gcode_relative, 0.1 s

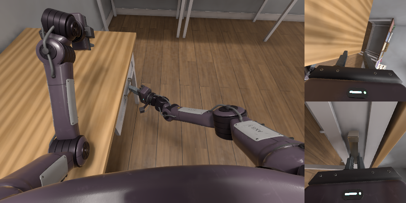R 635 64 720, 64 76 -10, 2 11 99, 10. L 679 195 1018, 75 -2 -66, 66 -1 75, 48. Base. Head -6 57. Camera 126 -8 1364, 53 -5 -84, -10 -100 0

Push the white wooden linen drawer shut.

T1 G91 G1 X-0.2 Y1.6 Z0.0 A0.0 B0.0 C0.0 S0.5
